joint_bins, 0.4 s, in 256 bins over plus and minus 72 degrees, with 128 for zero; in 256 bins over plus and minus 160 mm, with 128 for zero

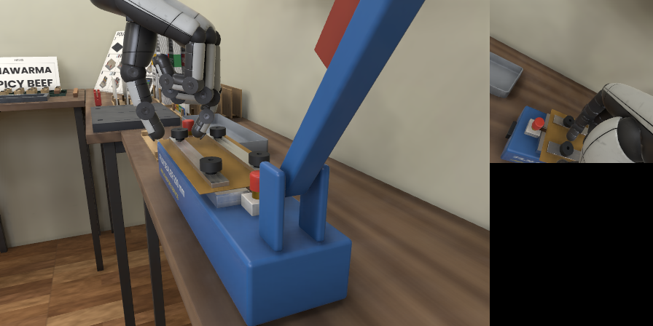R joints 3 -21 115 -24 58 0, 515 -25 102, -1 1 -100, 97 -25 -1, 18, tips 21 39 177, 22 95 178, 8 61 105, -14 57 93, -30 55 84. Torso joints 203. Base. Camera 411 -507 205, 37 88 -31, 92 -39 0

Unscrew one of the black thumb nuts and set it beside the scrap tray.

110 136 121 81 159 194 34 128 128 128 128 128 128 128 128 128 128 128 128 128 128 128 128 128 128 128
